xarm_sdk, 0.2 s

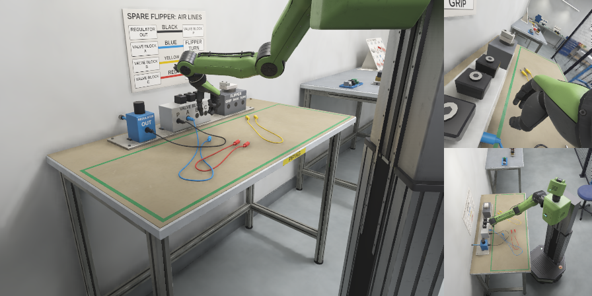R 412 -513 925, 12 -7 -99, -75 -65 -5, 26, tips 15 26 125, 24 67 125, 6 68 125, -10 41 66. Base. Camera 266 674 1245, 7 -93 -37, -100 -7 -1
arm.set_servo_cartesian([412.4, -512.8, 925.5, -177.3, -7.2, -49.4])
arm.set_gripper_position(232)
arm.move_thumb(15.1, 26.2, 124.6)
arm.move_index(23.5, 67.1, 125.5)
arm.move_middle(5.9, 67.8, 125.5)
arm.move_ring(-10.0, 40.5, 65.9)
base.move(0.0, 0.0, 0.0)

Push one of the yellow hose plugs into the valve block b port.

arm.set_servo_cartesian([412.7, -513.2, 924.9, -177.4, -7.2, -49.4])
arm.set_gripper_position(234)
arm.move_thumb(15.3, 26.3, 124.6)
arm.move_index(23.1, 67.9, 125.6)
arm.move_middle(6.4, 67.9, 125.8)
arm.move_ring(-10.0, 40.5, 66.0)
base.move(12.2, -0.4, -3.9)
